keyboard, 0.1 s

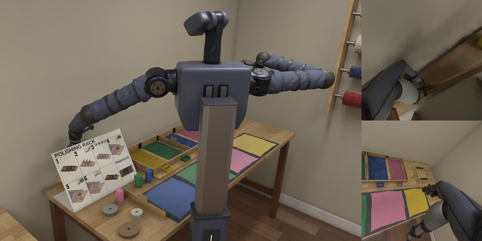R 404 512 1748, 0 100 0, -14 0 99, 96, tips 15 -12 123, 21 106 124, 4 106 125, -13 107 122, -28 104 102. L -525 912 1571, 33 91 -27, 70 -42 -58, 0, tips 15 -38 124, 17 -54 125, 6 -44 65, -10 -40 57, -21 -40 52. Base. Camera 1009, 1 38 93, 100 -4 0

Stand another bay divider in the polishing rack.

L> d7 r14 w7 middle 0 -1 -1 ring 0 -1 -1
